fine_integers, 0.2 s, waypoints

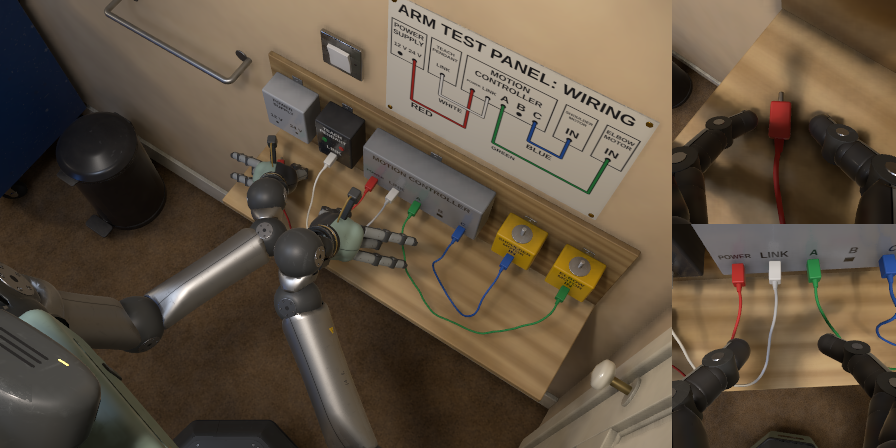R 599 68 216, 66 10 -74, 19 -98 4, 49, tips 0 -34 145, 23 101 130, 0 33 147, -23 103 129. L 639 356 18, 49 48 -72, 66 -75 -5, 37, tips 0 28 145, 23 -101 130, 0 -27 147, -23 -102 130. Base. Camera 227 -324 1395, 26 33 -91, 71 -70 -5
59929,6751,21555,-28863,-2998,-11112,4950,0,-3447,14522,2303,10139,13034,0,3272,14663,-2303,10266,12900,63868,35627,1811,-25000,-9217,-9702,3740,0,2798,14471,2303,-10136,13037,0,-2712,14660,-2303,-10168,13006,0,0,0

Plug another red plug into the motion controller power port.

60023,6689,21564,-28865,-2999,-11108,5011,0,-3490,14527,2303,10309,12945,0,3345,14657,-2303,10316,12885,63728,35708,1865,-24931,-9263,-9681,2859,0,2388,14466,2303,-10311,12942,0,-2224,14660,-2303,-10306,12826,-2,2,0
